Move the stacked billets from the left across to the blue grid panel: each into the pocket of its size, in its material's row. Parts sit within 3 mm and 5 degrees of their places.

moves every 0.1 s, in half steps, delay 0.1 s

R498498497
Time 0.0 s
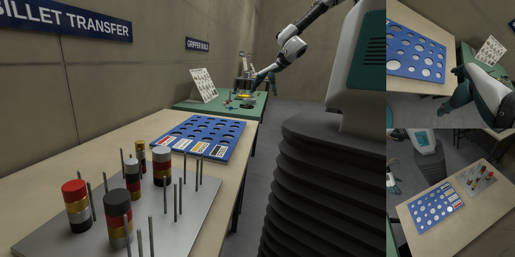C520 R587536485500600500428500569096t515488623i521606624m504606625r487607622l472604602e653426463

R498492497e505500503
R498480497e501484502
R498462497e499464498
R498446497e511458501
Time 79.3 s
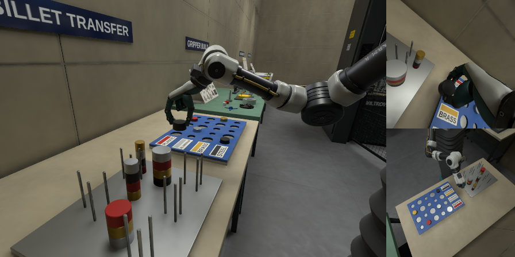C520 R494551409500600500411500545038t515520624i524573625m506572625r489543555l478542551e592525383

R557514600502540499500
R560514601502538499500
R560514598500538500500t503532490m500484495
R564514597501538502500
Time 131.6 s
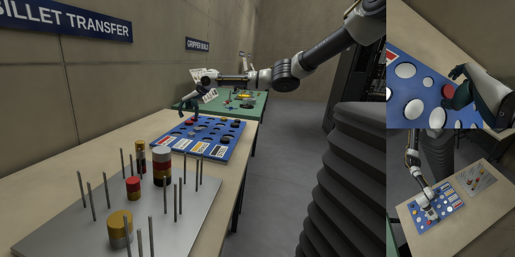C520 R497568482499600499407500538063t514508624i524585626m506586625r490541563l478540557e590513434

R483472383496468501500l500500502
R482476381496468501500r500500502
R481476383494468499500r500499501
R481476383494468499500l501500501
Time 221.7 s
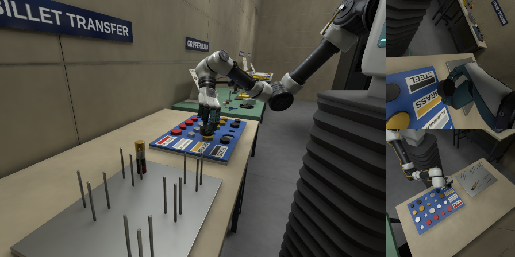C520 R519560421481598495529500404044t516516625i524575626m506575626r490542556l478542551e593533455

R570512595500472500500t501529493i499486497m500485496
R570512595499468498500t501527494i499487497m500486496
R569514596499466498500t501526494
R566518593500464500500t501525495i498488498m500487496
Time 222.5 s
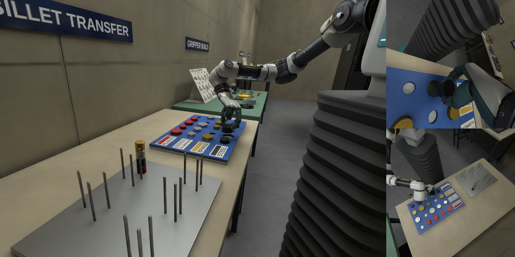C520 R543571454485598487565500424044t516516625i524574625m506576626r490542556l478542551e609512484

R508522507m500483494
R500508497t502533491
R500502497t501532491
hold
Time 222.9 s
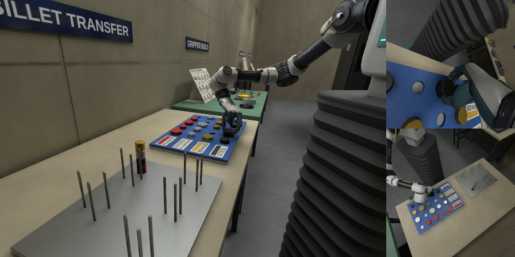C520 R544575455486598487567500426043t516517625i524574625m506576626r490542556l478542551e609515483

R502496499t501531492
hold
Rt501529492i499487497
Rt501529493m500484495
hold
Rt501528493i498488498m500485495
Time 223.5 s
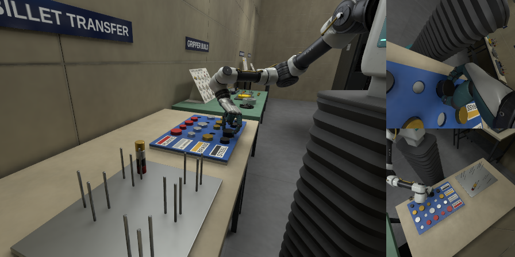C520 R544575455486598487567500426044t516516625i524574625m506576626r490542556l478542551e609515482

R499494496
Rt501527493
hold
hold
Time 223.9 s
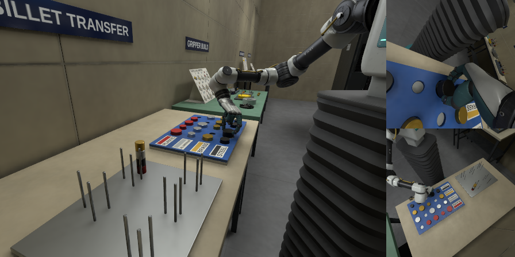C520 R544575455486598487567500426044t516516624i524574626m506576626r490542556l478542551e609515482

R502484499498496501500
R503474500498490501500t501528493
R504474502497486502500
R504484502497488502500
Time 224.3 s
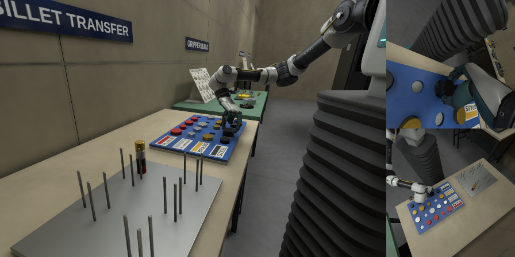C520 R544573455486598486570500428044t516516624i524574626m506576626r490542556l478542551e609513483

R503496500498492501500
R503504500
R502506499
R500504497
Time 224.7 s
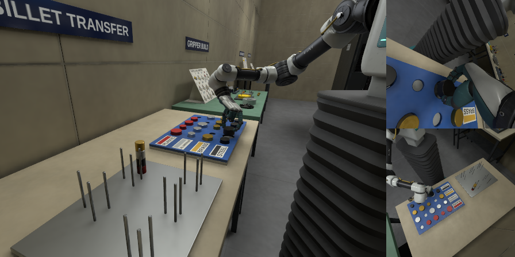C520 R545573456486598484573500432044t516516624i524574626m506576626r490542556l478542551e609514483

hold
hold
R502494499
hold
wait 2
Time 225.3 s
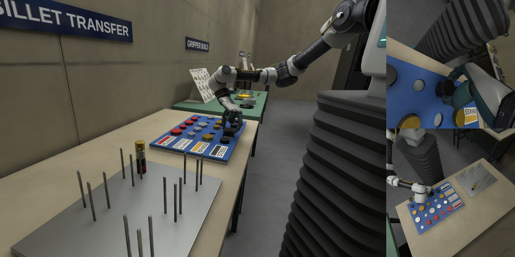C520 R545574456486598484573500432044t516516624i524574626m506576626r490542556l478542551e609515482

R500498497
R499500498
R500504497
R502506499
R502508499
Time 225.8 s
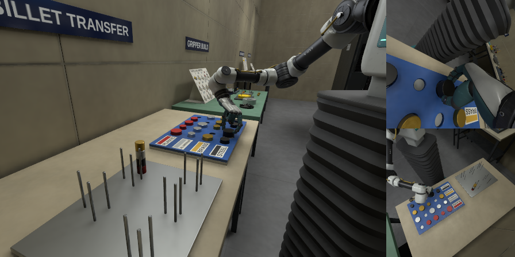C520 R545576455486598484573500432044t516516624i524574626m506576626r490542556l478542551e609516481

R502508499
R500506497
R502508499t501529492i499487497m500483494
hold
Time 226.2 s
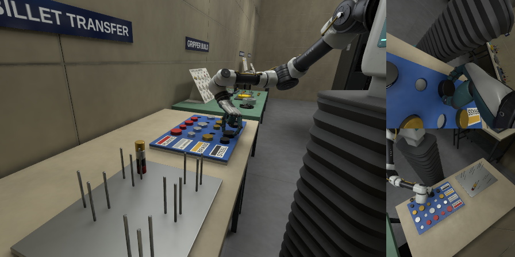C520 R545578455486598484573500432044t515517624i524574626m506576626r490542556l478542551e609518480

hold
Rt501531492i498487497
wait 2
Rt502531492
R502498499t502528493i499488497m499485495
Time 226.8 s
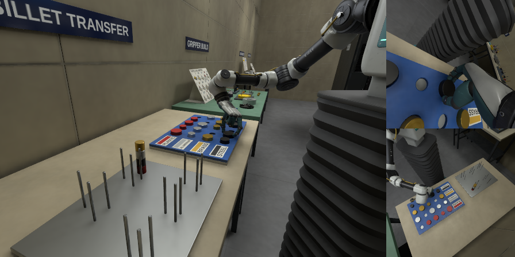C520 R545578455486598484573500432044t515516624i524574625m507576626r490542556l478542551e609519479

Rt501513498i499495499m500493498
R502496499t500499500i500501500m500501500
Rt500497500i500503500m500503500
Rt500496500i500505500m500504500
R499494498t500491500i500510500m500510500r500498502l500499501
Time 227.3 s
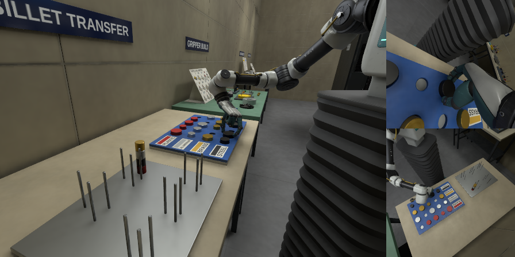C520 R545578455486598484573500432048t515514624i524575625m506578626r490542556l478542551e609518480

Rt500493500m500507500r500498506l500499503
R500480497t500497500i500505500r500500505l500499503
R500462497r500500504l501498506
R489448486500510500500m500499500r500500502l501499503
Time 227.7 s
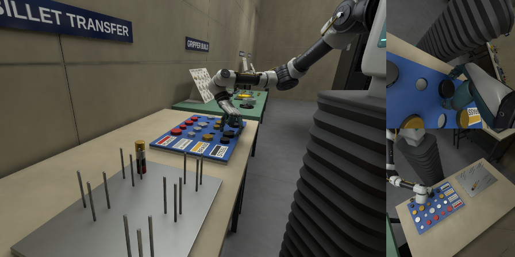C520 R545576456486598484573500432063t515507624i524585625m506586626r490541561l478541554e609516482

R472450471502524499500t500501500r500500502l500500503
R458460457502534499500r500500502l500500502
R453472451503538498500r500500502
R452480449502540496500r500500502
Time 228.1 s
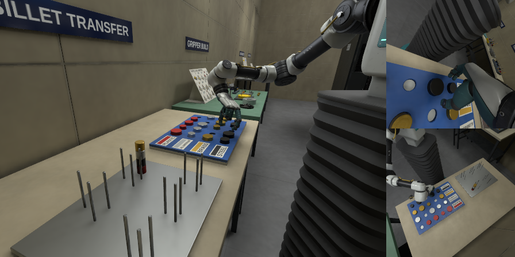C520 R539568450484598488561500421062t515508624i524585625m506585626r490541564l478539558e606515481

R452482449502540496500r500500502l501500501
R451484452500540497500
R451484452502540499500r500499501
R450484450502540499500
